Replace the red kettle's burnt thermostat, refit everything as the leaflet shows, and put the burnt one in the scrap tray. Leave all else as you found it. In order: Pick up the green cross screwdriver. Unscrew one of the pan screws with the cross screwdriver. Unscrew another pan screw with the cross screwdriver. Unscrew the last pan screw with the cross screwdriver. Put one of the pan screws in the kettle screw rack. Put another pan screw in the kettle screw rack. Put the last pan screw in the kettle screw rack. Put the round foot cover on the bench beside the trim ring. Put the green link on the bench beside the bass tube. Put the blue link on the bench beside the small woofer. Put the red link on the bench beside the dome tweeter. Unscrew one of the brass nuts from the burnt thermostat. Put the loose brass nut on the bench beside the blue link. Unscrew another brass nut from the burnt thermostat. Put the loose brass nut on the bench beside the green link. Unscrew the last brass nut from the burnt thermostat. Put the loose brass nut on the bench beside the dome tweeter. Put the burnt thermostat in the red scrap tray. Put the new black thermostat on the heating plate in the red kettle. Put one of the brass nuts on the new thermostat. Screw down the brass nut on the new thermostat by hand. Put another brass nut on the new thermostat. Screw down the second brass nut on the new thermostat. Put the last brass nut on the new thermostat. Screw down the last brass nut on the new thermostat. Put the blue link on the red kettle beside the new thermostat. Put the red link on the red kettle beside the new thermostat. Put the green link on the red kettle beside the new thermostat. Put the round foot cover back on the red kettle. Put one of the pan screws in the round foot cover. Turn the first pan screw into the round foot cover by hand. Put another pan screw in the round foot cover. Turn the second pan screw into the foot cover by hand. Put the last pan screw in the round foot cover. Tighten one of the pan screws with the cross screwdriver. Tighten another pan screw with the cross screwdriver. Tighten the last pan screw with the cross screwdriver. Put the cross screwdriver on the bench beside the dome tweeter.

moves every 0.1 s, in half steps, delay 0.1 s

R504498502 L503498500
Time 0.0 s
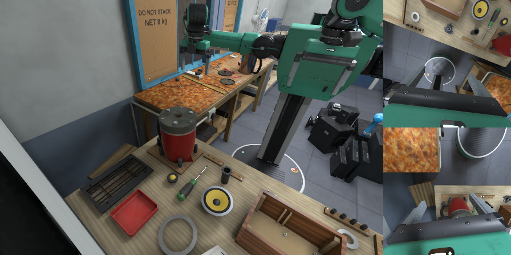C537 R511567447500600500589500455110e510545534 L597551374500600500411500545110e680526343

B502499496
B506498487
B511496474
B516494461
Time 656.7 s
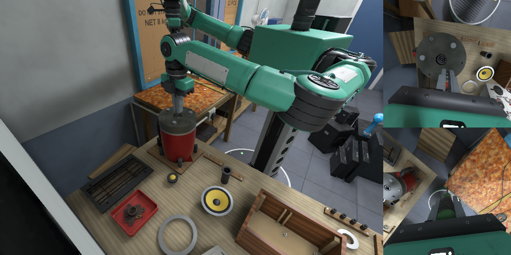C537 R486549470500600500477500597029e501522557 L491582387501600500585499448008e566539337

L444506501498414501500
L467512501498414501500
L487516500498416501500
L498516501498420501500
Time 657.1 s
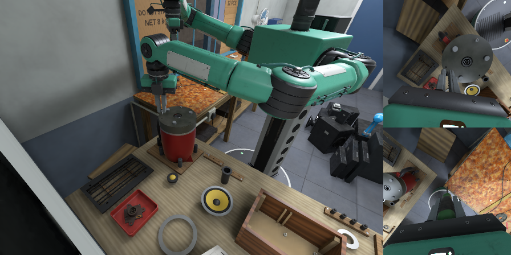C537 R485550470500600500477500597029e501522557 L480585388501600500600499510008e562540344

L503510500500450503500
L503502500501484502500
hold
hold
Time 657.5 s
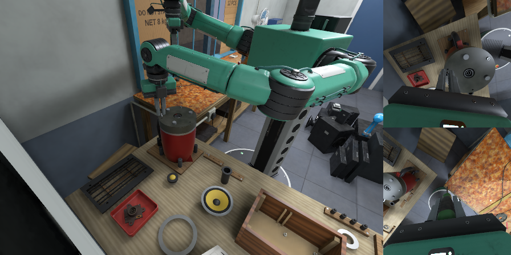C537 R486549470500600500477500597029e501522557 L480587388500600500592500539008e562541343

hold
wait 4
L503500500499500511500
L504500502499500521500
L506500501501500520500
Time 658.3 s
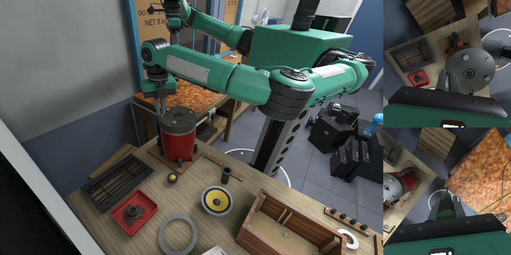C537 R485550470500600500477500597029e501522557 L480587388494600499592505539008e564541340

L503500500501500517500
hold
L503500500
hold
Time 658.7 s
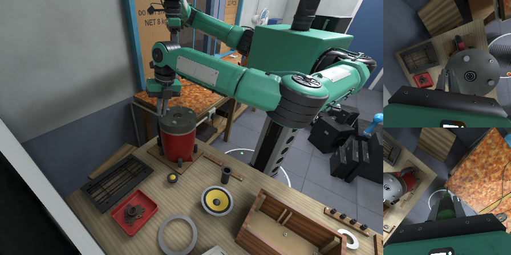C537 R486549470500600500477500597029e501522557 L480587388485599500591514539008e566542338

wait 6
L504498499
hold
hold
hold
hold
hold
L502502499
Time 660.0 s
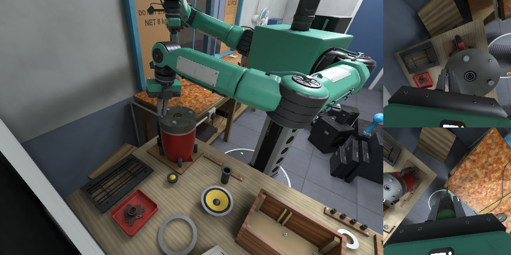C537 R486549470500600500477500597029e501522557 L480587388485599500591514539008e566542337

L503504500
L503506500
L503506500
L503504500
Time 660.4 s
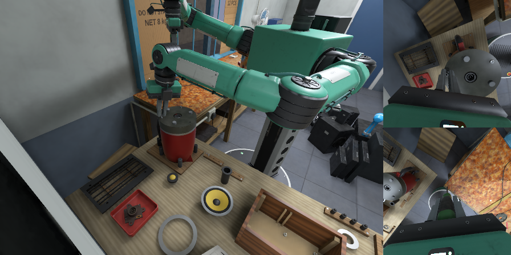C537 R486549470500600500477500597029e501522557 L480589389485599500591514539008e566542337

L503502500
hold
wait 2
L504498499
L505498496
